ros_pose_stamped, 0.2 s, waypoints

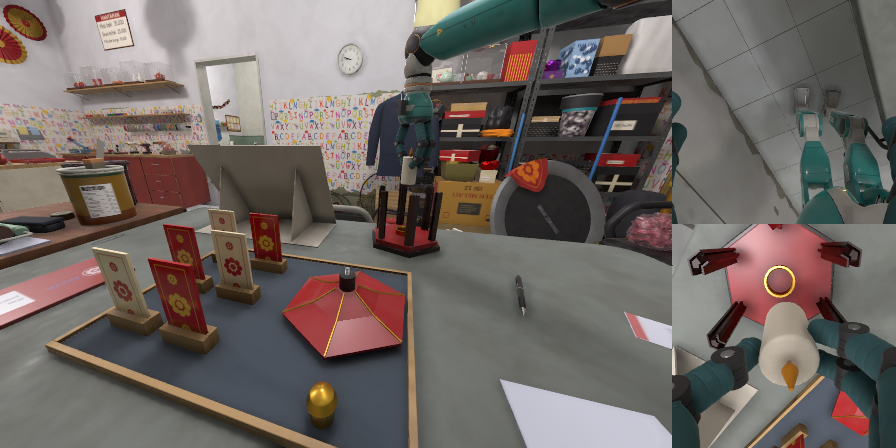R 441 -611 227, 0 0 -100, -92 38 0, 28, tips 0 -21 145, 12 23 146, -12 23 147. L 426 236 332, 0 0 -100, 0 -100 0, 126, tips 0 75 145, 12 -74 147, -12 -74 147. Base. Head -46 20. Camera 168 -67 271, 66 -67 -34, -72 -70 0
right_pose: {position: {x: 0.4407, y: -0.6111, z: 0.2274}, orientation: {x: -0.555, y: 0.832, z: 0.000, w: 0.001}}
right_gripper: {position: 0.0275}
right_thumb: {thumb_x: 0.0000, thumb_y: -0.0214, thumb_z: 0.1451}
right_index: {index_x: 0.0115, index_y: 0.0232, index_z: 0.1465}
right_middle: {middle_x: -0.0115, middle_y: 0.0232, middle_z: 0.1465}
left_pose: {position: {x: 0.4261, y: 0.2361, z: 0.3322}, orientation: {x: 1.000, y: 0.000, z: 0.000, w: 0.001}}
left_gripper: {position: 0.1261}
left_thumb: {thumb_x: 0.0000, thumb_y: 0.0751, thumb_z: 0.1454}
left_index: {index_x: 0.0115, index_y: -0.0741, index_z: 0.1465}
left_middle: {middle_x: -0.0115, middle_y: -0.0741, middle_z: 0.1465}
base: {forward: 0.0000, left: 0.0000, turn_left: 0.000}
head: {pan: -0.799, tilt: 0.347}

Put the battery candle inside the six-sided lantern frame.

right_pose: {position: {x: 0.4400, y: -0.6146, z: 0.2274}, orientation: {x: -0.555, y: 0.832, z: -0.002, w: 0.000}}
right_gripper: {position: 0.0126}
right_thumb: {thumb_x: 0.0000, thumb_y: -0.0090, thumb_z: 0.1405}
right_index: {index_x: 0.0115, index_y: 0.0124, index_z: 0.1435}
right_middle: {middle_x: -0.0115, middle_y: 0.0124, middle_z: 0.1436}
left_pose: {position: {x: 0.4261, y: 0.2361, z: 0.3320}, orientation: {x: 1.000, y: 0.000, z: 0.000, w: 0.001}}
